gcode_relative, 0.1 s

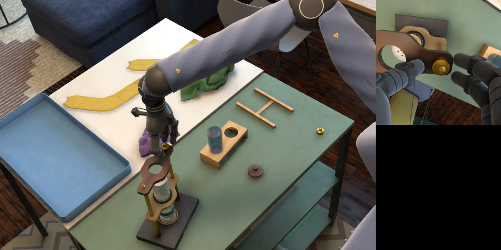R 761 195 334, 0 1 -100, 57 -82 0, 42, tips 0 -33 177, 15 31 178, -15 31 178. Camera -234 614 1576, 60 -31 -73, -56 -82 -11

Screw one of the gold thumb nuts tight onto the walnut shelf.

G91 G1 X0.4 Y-0.2 Z0.0 A0.0 B0.0 C0.0 S39.7
M100 (thumb) 0.0 2.2 0.1
M100 (index) 0.0 -2.9 0.1
M100 (middle) 0.0 -3.1 0.0
